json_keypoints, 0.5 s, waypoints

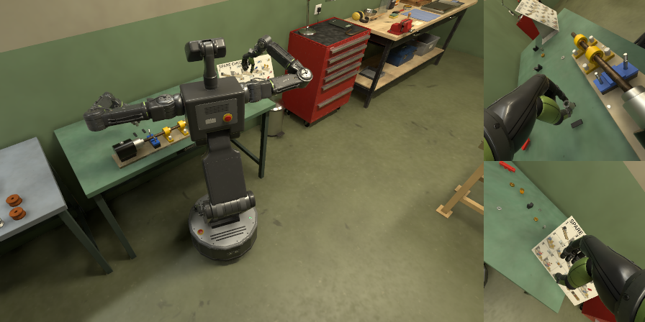R 402 -318 1157, 0 1 -100, 87 50 1, 34, tips 15 22 124, 21 71 125, 4 71 125, -12 72 122, -28 74 109. L 351 414 958, 0 0 -100, -36 93 0, 5, tips 15 -32 124, 16 -59 125, 7 -45 63, -10 -41 57, -22 -42 51. Base. Camera -1131 228 1980, 67 -22 -71, -31 -95 0
{"right": {"points": [401.7, -319.1, 1277.2, 378.5, -331.7, 1157.1, 425.5, -304.9, 1157.4], "thumb": [14.8, 22.0, 124.4], "index": [21.0, 70.9, 125.2], "middle": [4.5, 71.4, 125.4], "ring": [-12.1, 72.1, 121.5], "little": [-27.5, 73.7, 109.1]}, "left": {"points": [350.6, 413.9, 1078.2, 346.2, 425.4, 958.2, 355.2, 402.1, 958.2], "thumb": [15.1, -32.0, 124.1], "index": [15.6, -59.0, 125.4], "middle": [6.7, -45.0, 62.7], "ring": [-10.4, -41.5, 56.6], "little": [-21.9, -41.6, 51.2]}, "base": [0.0, 0.0, 0.000]}

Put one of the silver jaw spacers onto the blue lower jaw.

{"right": {"points": [400.6, -319.6, 1277.5, 377.6, -332.2, 1157.4, 424.6, -305.4, 1157.7], "thumb": [14.6, 22.3, 124.1], "index": [20.8, 70.9, 125.8], "middle": [4.5, 71.5, 125.5], "ring": [-12.3, 71.8, 121.0], "little": [-27.3, 73.4, 109.1]}, "left": {"points": [275.4, 356.2, 1100.6, 271.6, 365.6, 980.7, 278.8, 346.9, 980.6], "thumb": [16.8, -46.3, 120.0], "index": [17.4, -45.3, 120.1], "middle": [6.7, -45.0, 62.5], "ring": [-10.4, -42.4, 56.1], "little": [-21.4, -41.3, 51.4]}, "base": [0.0, 0.1, 0.001]}
